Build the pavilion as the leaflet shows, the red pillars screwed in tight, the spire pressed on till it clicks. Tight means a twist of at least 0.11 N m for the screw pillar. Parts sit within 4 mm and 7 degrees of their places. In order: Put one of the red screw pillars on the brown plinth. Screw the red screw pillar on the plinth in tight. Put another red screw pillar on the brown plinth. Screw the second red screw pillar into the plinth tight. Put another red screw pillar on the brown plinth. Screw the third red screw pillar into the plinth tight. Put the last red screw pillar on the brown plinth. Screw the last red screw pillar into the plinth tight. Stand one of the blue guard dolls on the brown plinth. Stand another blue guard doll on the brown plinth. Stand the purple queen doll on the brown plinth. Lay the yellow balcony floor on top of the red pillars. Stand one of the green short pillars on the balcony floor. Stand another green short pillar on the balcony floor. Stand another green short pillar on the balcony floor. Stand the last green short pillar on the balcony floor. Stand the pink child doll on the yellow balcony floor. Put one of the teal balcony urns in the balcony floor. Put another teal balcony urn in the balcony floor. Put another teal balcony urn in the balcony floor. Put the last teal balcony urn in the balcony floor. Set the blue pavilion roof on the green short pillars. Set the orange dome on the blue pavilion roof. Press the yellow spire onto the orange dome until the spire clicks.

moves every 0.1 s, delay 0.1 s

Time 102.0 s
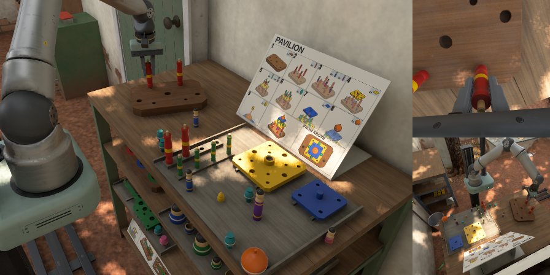C536 R443644555501600500401501485021e399543488

R501501500500532500500
R501500500500524500500
R501500500500517500500
R501500500500510500500
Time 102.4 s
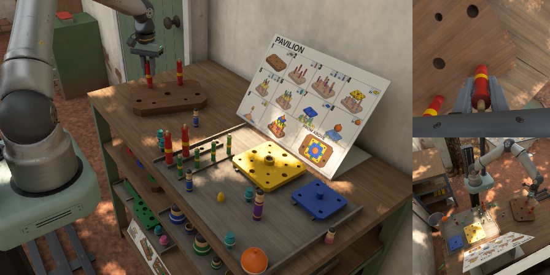C536 R444644555501600499406501534021e395545490

R501501500500505500500
R501501501
R501501501500501499500
hold
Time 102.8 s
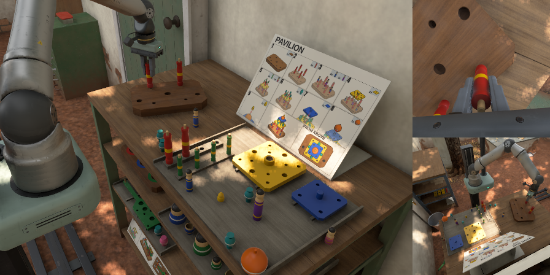C536 R444644555501600499410502544021e394546490

hold
R501501500500500500500
hold
hold
R501501500500500500514
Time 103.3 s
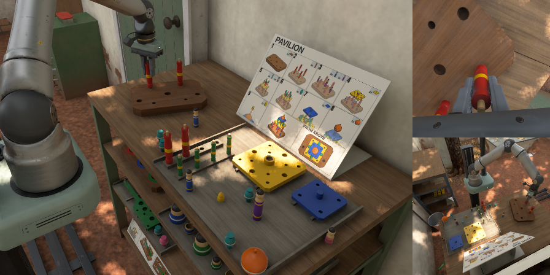C536 R444644555501600499411502545021e394546490

R501501500500500500512
R500501500
hold
R499500500500496500500
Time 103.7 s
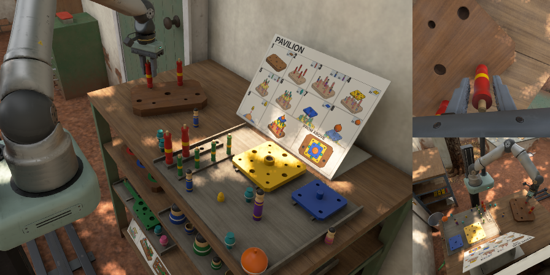C536 R444644555501600499411502545033e394546490

R500500500500489500500
R500499500500481500500
R500499500500474500500
R500499500500466500500
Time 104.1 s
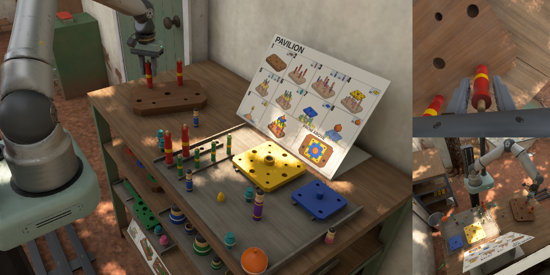C536 R443644555501600499403502525033e395545490

R500500500500458500500
R500500500500453500500
R500500500500452500500
R501500499500452500500
